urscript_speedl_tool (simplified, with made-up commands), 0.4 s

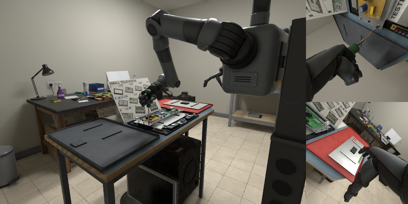R 503 186 1373, 0 100 0, -83 0 55, 96, tips 17 -26 116, 31 121 114, 6 122 115, -20 122 111. L -47 201 846, -19 27 -94, 86 -42 -29, 0, tips 23 -36 94, 25 -44 68, 6 -41 67, -13 -39 60. Base. Camera 370, 0 22 98, 100 1 0

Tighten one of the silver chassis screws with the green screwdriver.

right: speedl(in_tool([0.000, 0.000, 0.000, 0.00, 0.00, 0.00]), a=5)
right: rq_move(0)
right: set_thumb([0.000, 0.000, 0.000])
right: set_index([0.000, 0.000, 0.000])
right: set_middle([0.000, 0.000, 0.000])
right: set_ring([0.000, 0.000, 0.000])
left: speedl(in_tool([-0.018, -0.046, -0.006, 0.65, -0.32, 0.18]), a=5)
left: rq_move(255)
left: set_thumb([0.000, 0.000, 0.000])
left: set_index([0.000, 0.000, 0.000])
left: set_middle([0.000, 0.008, -0.005])
left: set_ring([0.000, 0.015, -0.014])
set_base([0.000, 0.000, 0.000])
